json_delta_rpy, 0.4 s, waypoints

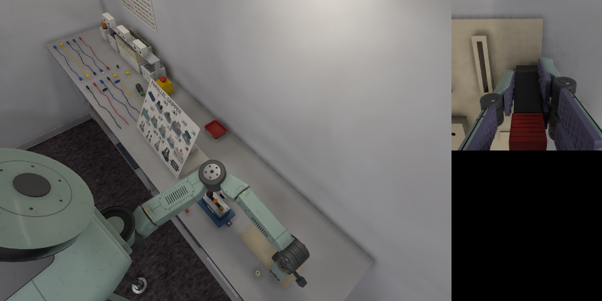R 547 -445 34, 0 0 -100, -99 14 0, 21. Base. Camera 235 -414 1094, 46 38 -81, 67 -74 3

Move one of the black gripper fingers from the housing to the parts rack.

{"arm": {"position": {"x": 0.0, "y": 0.0, "z": -1.0}, "grip": 0.28}}
